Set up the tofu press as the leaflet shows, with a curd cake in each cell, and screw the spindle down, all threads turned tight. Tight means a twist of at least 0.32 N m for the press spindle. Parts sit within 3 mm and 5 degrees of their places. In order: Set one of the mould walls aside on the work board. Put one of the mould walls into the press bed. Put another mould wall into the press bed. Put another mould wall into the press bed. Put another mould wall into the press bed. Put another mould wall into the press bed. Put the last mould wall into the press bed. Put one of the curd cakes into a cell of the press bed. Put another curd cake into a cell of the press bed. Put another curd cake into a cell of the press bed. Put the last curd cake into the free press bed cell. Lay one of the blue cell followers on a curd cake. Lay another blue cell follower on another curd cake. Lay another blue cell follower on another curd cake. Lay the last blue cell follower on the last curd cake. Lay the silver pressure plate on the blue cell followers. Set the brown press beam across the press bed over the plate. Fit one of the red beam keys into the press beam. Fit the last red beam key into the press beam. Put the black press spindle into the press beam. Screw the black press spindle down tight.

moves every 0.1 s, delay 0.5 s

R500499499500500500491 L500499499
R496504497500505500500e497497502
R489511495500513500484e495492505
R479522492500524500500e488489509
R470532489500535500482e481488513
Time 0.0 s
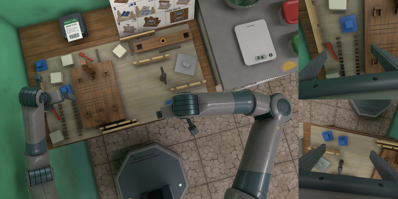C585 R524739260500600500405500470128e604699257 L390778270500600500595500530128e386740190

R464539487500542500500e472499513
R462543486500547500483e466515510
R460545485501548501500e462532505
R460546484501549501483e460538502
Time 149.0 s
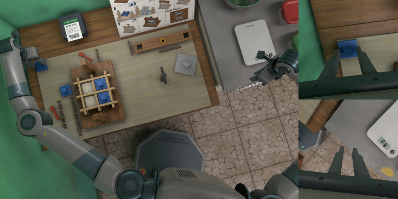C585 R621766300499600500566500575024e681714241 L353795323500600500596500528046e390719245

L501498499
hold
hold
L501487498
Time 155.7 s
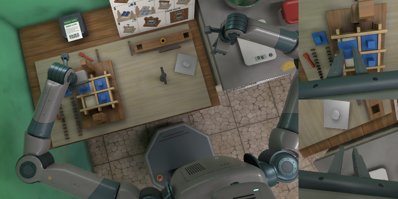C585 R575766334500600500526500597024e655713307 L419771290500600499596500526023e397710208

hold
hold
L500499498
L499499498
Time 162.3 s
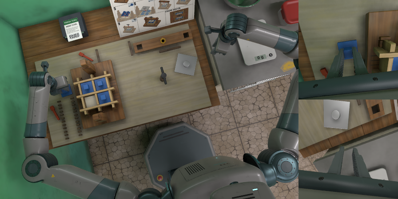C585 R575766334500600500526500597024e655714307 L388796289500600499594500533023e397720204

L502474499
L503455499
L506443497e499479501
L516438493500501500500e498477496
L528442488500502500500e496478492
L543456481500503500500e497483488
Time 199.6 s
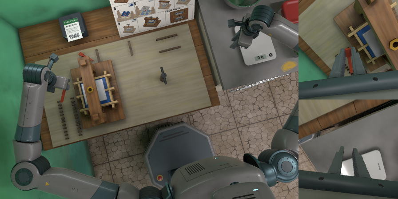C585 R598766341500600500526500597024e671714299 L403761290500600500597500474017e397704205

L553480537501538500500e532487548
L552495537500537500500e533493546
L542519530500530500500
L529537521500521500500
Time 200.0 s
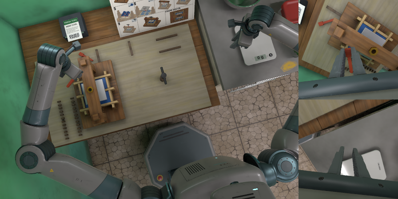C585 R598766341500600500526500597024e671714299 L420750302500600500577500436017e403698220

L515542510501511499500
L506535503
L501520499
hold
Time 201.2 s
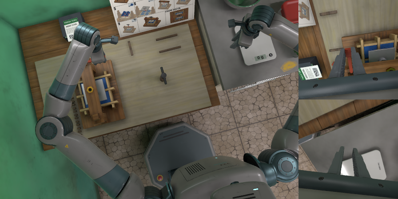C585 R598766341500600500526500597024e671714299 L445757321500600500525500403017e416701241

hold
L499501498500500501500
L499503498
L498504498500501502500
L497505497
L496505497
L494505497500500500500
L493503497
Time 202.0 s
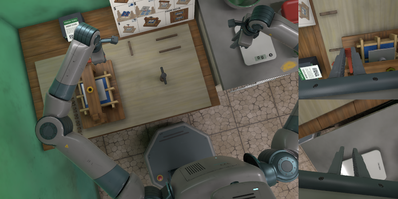C585 R598766341500600500526500597024e671714299 L445757321500600500525500403017e416701241

L493502496
L493501496
L493501496
L492501497
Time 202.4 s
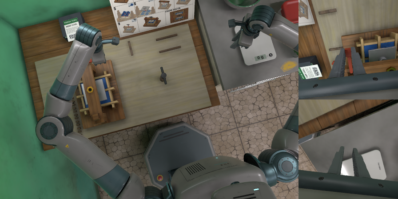C585 R598766341500600500526500597024e671714299 L444758320498600500524501403017e416701241

L492501497
L492501497
L492501496
L491501496
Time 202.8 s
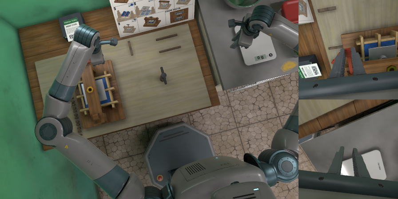C585 R598766341500600500526500597024e671714299 L442758320498600500524501403017e415702240

L491501496
L492501496
L492501497
L492501497e499498498
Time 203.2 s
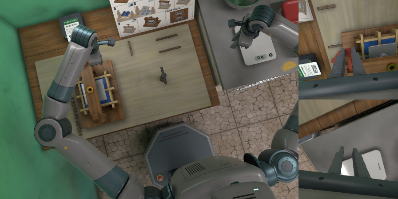C585 R598766341500600500526500597024e671714299 L440758319498600500524501403017e414702239

L492500497
L492500497
L493500496
L493500496
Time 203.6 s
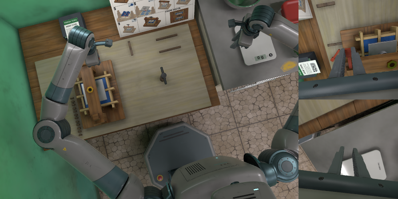C585 R598766341500600500526500597024e671714299 L438758319498600500524501403017e413702238

L493500496
L494500497
hold
hold
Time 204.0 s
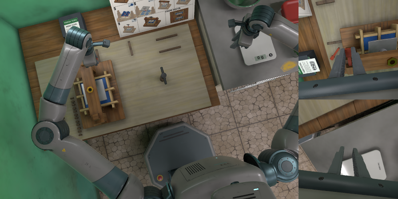C585 R598766341500600500526500597024e671714299 L436758318498600500524501403017e413701237

hold
L500500499500500500515
L500500499500500500513
hold
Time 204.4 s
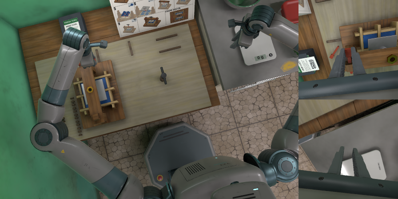C585 R598766341500600500526500597024e671714299 L433758317498600500524501403017e412701235

hold
L500497499
L499488499500501500500
L496478502500503500500
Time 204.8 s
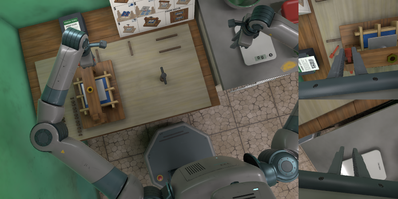C585 R598766341500600500526500597024e671714299 L433759317498600500524500403031e412701235

L486471511500512500504
L474472520500522499500
L462485529499532499500
L455501534499537499500
L454516535500537500500
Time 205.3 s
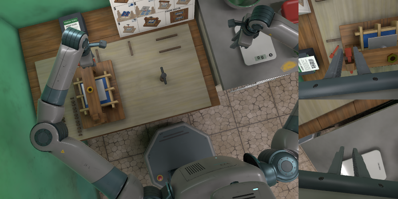C585 R598766341500600500526500597024e671714299 L433758317498600500524500403030e412701235

L457526532501535500500
L464538526501529501500
L472549519501523501500
L482559512501515501500
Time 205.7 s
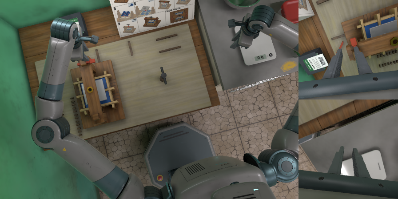C585 R598765341500600500526500597024e671714299 L426749323499600500504500400034e416697240

L490564505
L496563501e507532507
L499560498501501501500
L500548498
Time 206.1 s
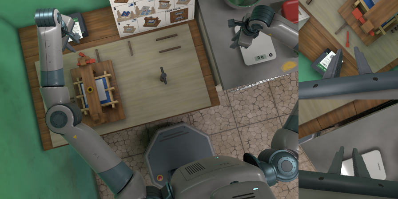C585 R598766341500600500526500597024e671714299 L412757335501600499464500407034e426700251

L500536498
L500520498
hold
L501502498
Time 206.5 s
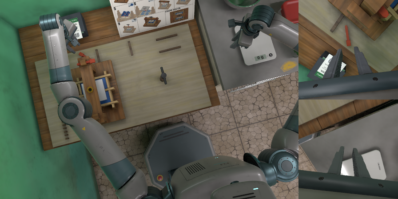C585 R598766341500600500526500597024e671714299 L407777338501600499452500412034e431711256

hold
hold
hold
hold
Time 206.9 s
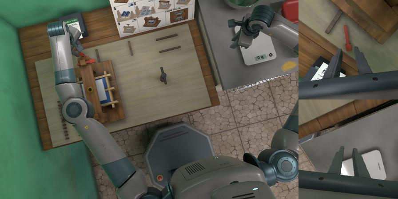C585 R598766341500600500526500597024e671714299 L407791338500600500452500412034e431717256

hold
L501499497
hold
hold
L501498497
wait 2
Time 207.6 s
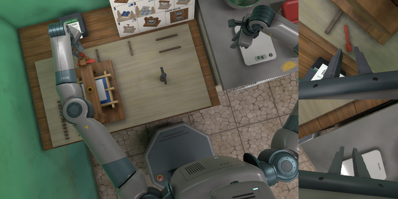C585 R598766341500600500526500597024e671714299 L407792338500600500452500412034e431718256

hold
L501510497
L501520497
L501526497
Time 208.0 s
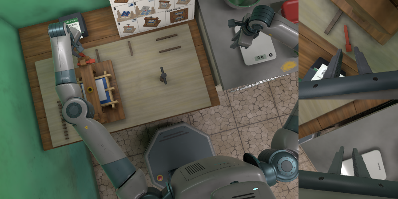C585 R598766341500600500526500597024e671714299 L407792338500600500452500412034e431718256

L500523497
L500514498
hold
hold
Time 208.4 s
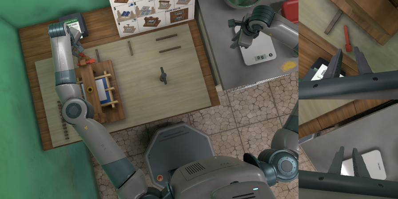C585 R598766341500600500526500597024e671714299 L407793338500600500452500412034e431718256

L501499497500500501466
hold
hold
hold
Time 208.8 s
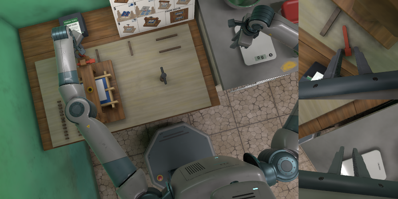C585 R598766341500600500526500597024e671714299 L407800338500600500452500412034e432723256

hold
hold
L501487498
L501473497
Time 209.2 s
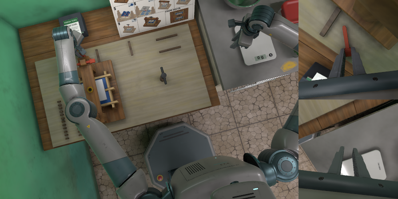C585 R598766341500600500526500597024e671714299 L407801338499600500452499412017e432723256

L501454498501500500500
L500443497
Re497502502 L500434497e500465502
Re498498501 L501431496e504461505
L504430495499497499500
L508430493500491499500
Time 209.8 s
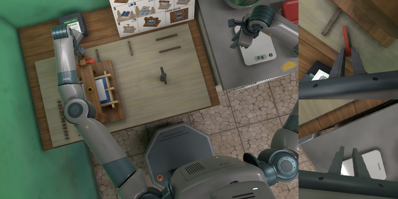C585 R598766341500600500526500597024e671714299 L407796338499600500452499412017e431721256

L516435487500480500500
L525443481500468500500
L533458476500459500500
L536472473500453499500
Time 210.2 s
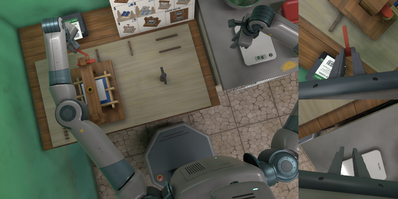C585 R598766341500600500526500597024e671714299 L407775338499600501452500412017e428710254

L539485472500451499500e482495480
L540493472499449498500e485496481
L541497472499448498500e487500483
L540499471500448498500e488503486
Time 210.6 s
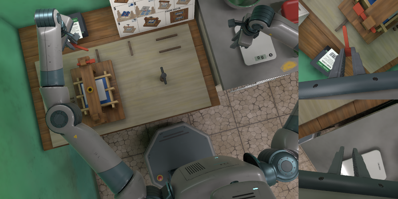C585 R598766341500600500526500597024e671714299 L412754334499600501475500403017e425699250

L538501470500448499500e489502486
L536502469500448499500
L534501467499448498500
L532501466499448498500
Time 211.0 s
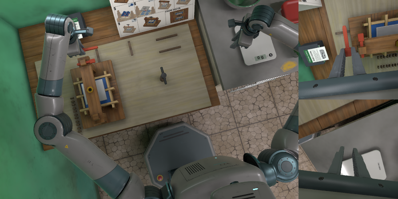C585 R598766341500600500526500597024e671714299 L425748325499600501530501405017e417696241

L530501464499448498500
L527502463500448499500e490498484
L525502461500448499500
L522501459500448499500
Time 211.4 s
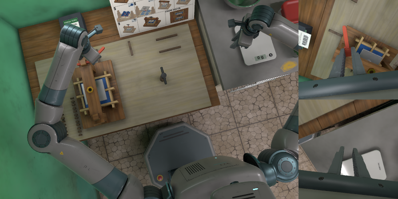C585 R598766341500600500526500597024e671714299 L437748316499600501579502439017e413696235

L521501458500448498500
L518501457500448498500
L515501455499448498500
L513501453499448498500e488496474
